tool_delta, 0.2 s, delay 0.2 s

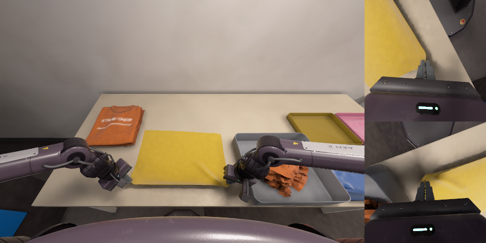R 214 629 171, -11 99 4, -97 -12 23, 2. L -244 626 174, 21 98 3, -60 16 -78, 2. Base. Head 0 50. Camera 695, 0 77 64, 100 0 0

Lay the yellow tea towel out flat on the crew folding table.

R517494517507502498498 L510515516492496507499 B500500500
